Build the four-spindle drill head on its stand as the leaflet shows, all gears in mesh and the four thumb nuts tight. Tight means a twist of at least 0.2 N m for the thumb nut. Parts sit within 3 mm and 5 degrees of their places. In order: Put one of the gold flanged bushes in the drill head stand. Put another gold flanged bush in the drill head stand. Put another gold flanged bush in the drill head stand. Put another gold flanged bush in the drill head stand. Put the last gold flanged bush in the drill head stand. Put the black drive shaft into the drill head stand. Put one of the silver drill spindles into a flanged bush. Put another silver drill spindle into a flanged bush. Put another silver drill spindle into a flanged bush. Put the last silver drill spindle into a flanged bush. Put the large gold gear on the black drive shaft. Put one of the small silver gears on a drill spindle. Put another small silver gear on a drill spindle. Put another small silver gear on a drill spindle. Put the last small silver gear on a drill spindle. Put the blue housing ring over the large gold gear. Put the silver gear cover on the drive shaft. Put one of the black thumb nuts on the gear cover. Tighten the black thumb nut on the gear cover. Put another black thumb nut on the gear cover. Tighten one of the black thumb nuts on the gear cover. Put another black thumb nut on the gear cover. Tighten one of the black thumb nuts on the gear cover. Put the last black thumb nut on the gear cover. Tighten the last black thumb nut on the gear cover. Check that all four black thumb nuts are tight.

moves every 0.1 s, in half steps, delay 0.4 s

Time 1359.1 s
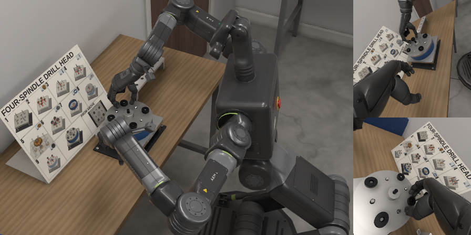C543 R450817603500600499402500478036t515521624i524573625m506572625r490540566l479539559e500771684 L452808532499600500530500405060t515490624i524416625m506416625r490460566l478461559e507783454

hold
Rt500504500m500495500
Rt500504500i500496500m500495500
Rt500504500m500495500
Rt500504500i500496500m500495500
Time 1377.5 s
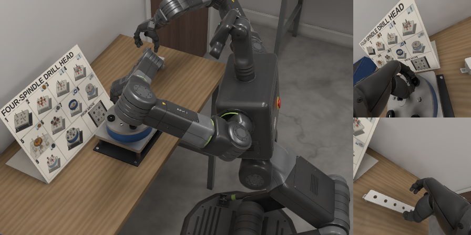C543 R468804670500600498416501554060t514509624i524584626m506584625r490540566l479540559e542774715 L449818601500600499600500496000t508454619i522440626m506450622r490460562l479461557e469749524

L517496514503516500500i495518492m497516492r500499498l500500498
L516498515502520499500t508480488
L518498511502522499500t509479488m500516492r499499499l500499499
L518498511502520499500t509480488i490518492m497517491r499499499
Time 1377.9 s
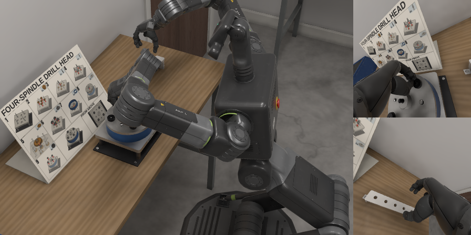C543 R468805670500600498416501554060t514509624i524584626m506584625r490540566l479540559e542774715 L447818601500600499600500497000t511448618i524446625m508446624r490460559l479460554e469749524

Ll500499499
Lt508481489i490519492r500499499l499499499
Li492520491r500499499
Lt509481489m497518490
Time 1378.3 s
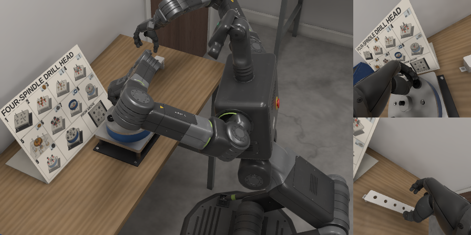C543 R468805671500600498416501554060t514509624i524584626m506584625r490540566l479540559e543774715 L447818602500600500599500485000t511446617i529447625m509446624r490459557l479459552e469750521

hold
Li494521490m497519490
hold
hold
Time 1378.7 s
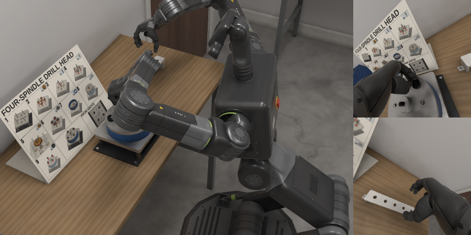C543 R468805671500600498416501554060t514509624i524584626m506584625r490540566l479540559e543774715 L447818602500600500599500483000t509445617i525446626m508445625r490457556l478458551e469750520

Lt511481488
L504496499500500500500
hold
L507498499
hold
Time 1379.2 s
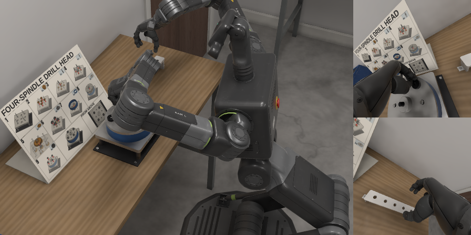C543 R468805671500600498416501554060t514509624i524584626m506584625r490540566l479540559e543774715 L447818602499600500598501483000t509444618i525446626m507445625r490457556l478458551e469750520

L503498497500500500500
hold
hold
L506496495
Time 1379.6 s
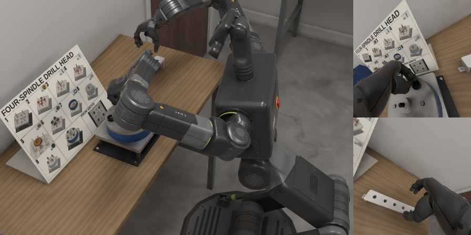C543 R468805671500600498416501554060t514509624i524584626m506584625r490540566l479540559e543774715 L447818603499600500599501483000t510445618i524448625m508445625r490457556l478458551e469751520

hold
Lt508484490i496514493m497517491
Lt506501500i499501498m499505496r500501504l501502503
Lt504525506i501486501m499489500r500501505l501503506
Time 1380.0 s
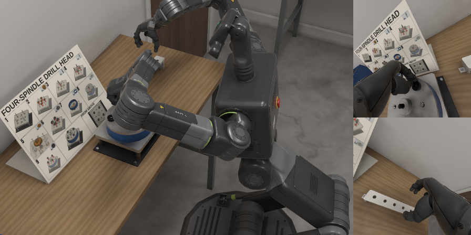C543 R468805671500600498416501554060t514509624i524584626m506584625r490540566l479540559e543774715 L446818603499600500599501484000t511445618i524450625m508445625r490457556l478458551e468751521

Lt503534507i503480502m499486500r501503508l500502505
Lt503533507i501483501m499485500r500502507l500501505
Lt503539507i500488500r500501505l500500504
Lt503542506
Lt503547506
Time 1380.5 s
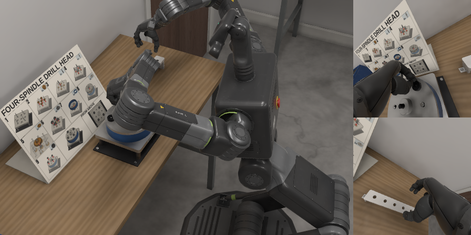C543 R468805671500600498416501554060t514509624i524584626m506584625r490540566l479540559e542774715 L446818603499600500599501484000t511446617i522448624m508443625r490458559l479460554e468751520

Lt504551505
Lt504553505
Lt504549504
Lt506514500
